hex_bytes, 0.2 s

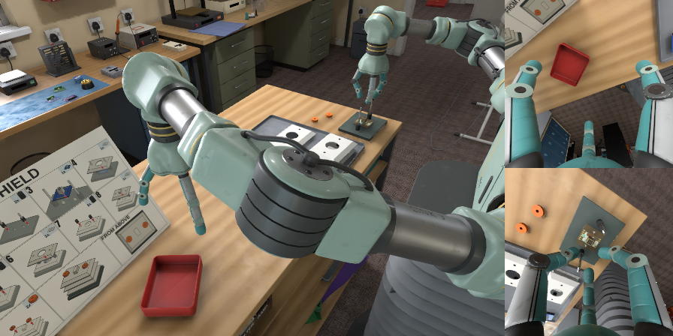R 369 532 1033, 0 100 0, 77 0 -64, 35, tips 0 -26 147, 22 13 147, -22 13 147. L -150 435 456, 0 100 0, 54 0 84, 142, tips 0 82 147, 71 -41 147, -71 -41 147. Base. Camera 655, -3 62 78, 100 5 0

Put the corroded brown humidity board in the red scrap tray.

7FF80193F800800800BF7800800800800800800800800800800800800800800800000800800800800800800800800800800800800
